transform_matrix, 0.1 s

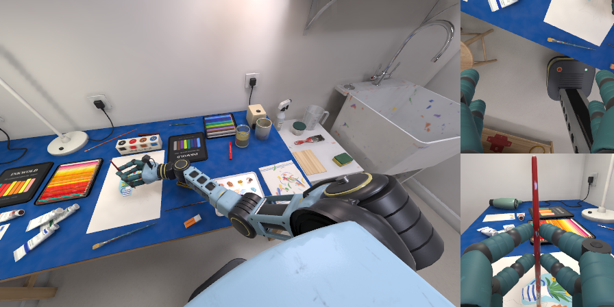R 613 105 124, 50 87 0, 87 -50 0, 3, tips 19 -10 130, 19 9 130, -19 10 131, -19 -10 131. L 465 329 404, 0 0 -100, 0 -100 0, 112, tips 19 66 131, 19 -66 131, -19 -66 131, -19 66 131. Base. Head -34 49. Camera 118 -42 614, 54 -37 -75, -56 -83 0
right matrix: -0.001 0.868 0.497 0.613 -0.001 -0.497 0.868 0.105 1.000 0.000 0.002 0.124; gripper: 0.003; thumb: 0.019 -0.010 0.130; index: 0.019 0.009 0.130; middle: -0.019 0.010 0.131; ring: -0.019 -0.010 0.131
left matrix: 1.000 0.000 -0.002 0.465 0.000 -1.000 -0.002 0.329 -0.002 0.002 -1.000 0.404; gripper: 0.112; thumb: 0.019 0.066 0.131; index: 0.019 -0.066 0.131; middle: -0.019 -0.066 0.131; ring: -0.019 0.066 0.131
base: 0.000 0.000 0.000
head: -0.599 0.852

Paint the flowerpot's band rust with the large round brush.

right matrix: 0.000 0.867 0.499 0.616 0.002 -0.499 0.867 0.107 1.000 0.001 -0.001 0.121; gripper: 0.000; thumb: 0.019 -0.008 0.129; index: 0.019 0.004 0.129; middle: -0.019 0.006 0.130; ring: -0.019 -0.006 0.129
left matrix: 1.000 0.000 -0.001 0.465 0.000 -1.000 -0.001 0.329 -0.001 0.001 -1.000 0.404
